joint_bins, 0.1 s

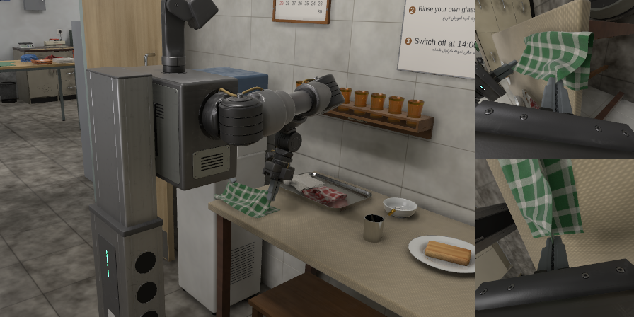R joints 95 -6 -123 82 -58 28 90, 440 1 58, -33 1 -94, 94 -1 -33, 2. L joints 81 57 -119 108 -20 21 -58, 437 211 58, -2 -77 -64, 29 60 -74, 2. Torso joints 699. Base. Camera -636 -1086 689, 61 73 -31, 77 -64 2

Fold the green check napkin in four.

126 125 124 118 127 134 123 1 126 126 129 124 128 130 136 3 128 128 128 128
